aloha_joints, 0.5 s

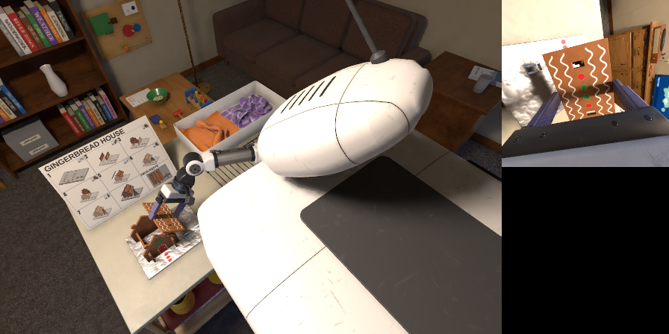R joints 54 73 -94 126 93 -55 -118, 608 230 939, -4 71 -71, -6 70 71, 96. Torso joints 689. Base. Camera -4 247 1816, 53 -34 -77, -58 -81 -4
[0.940, 1.282, -1.635, 2.196, 1.626, -0.966, -2.057, 0.87, 0.689, 0.000, 0.000, 0.000]

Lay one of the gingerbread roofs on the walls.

[0.922, 1.263, -1.660, 2.183, 1.588, -0.949, -2.051, 0.85, 0.689, 0.000, 0.000, 0.000]
